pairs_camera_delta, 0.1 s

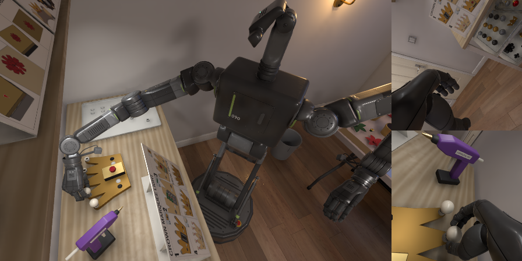R -471 261 847, -5 66 75, 13 75 -65, 29, tips 15 22 125, 24 66 126, 7 68 126, -10 40 66, -22 39 60. L 527 305 745, 0 92 38, 93 -14 33, 60, tips 15 -9 124, 21 -84 125, 4 -84 125, -12 -85 122, -27 -84 111. Base. Camera 896, 5 -65 -75

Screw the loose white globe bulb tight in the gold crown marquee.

R: position x=-2 y=+0 z=+1 rotation rx=+0.0 ry=+7.4 rz=+9.0 grip=-17 thumb thumb_x=+1 thumb_y=+16 thumb_z=-4 index index_x=-1 index_y=-6 index_z=-2 middle middle_x=-1 middle_y=-4 middle_z=-3 ring ring_x=+0 ring_y=+0 ring_z=-2 little little_x=+1 little_y=+0 little_z=-2 | L: position x=+0 y=+0 z=+0 rotation rx=+0.1 ry=+0.0 rz=+0.0 thumb thumb_x=+0 thumb_y=+0 thumb_z=+0 index index_x=+0 index_y=+0 index_z=+0 middle middle_x=+0 middle_y=+0 middle_z=+0 ring ring_x=+0 ring_y=-1 ring_z=+0 little little_x=-1 little_y=-3 little_z=-2 | base forward=+0 left=+0 turn_left=+0.0
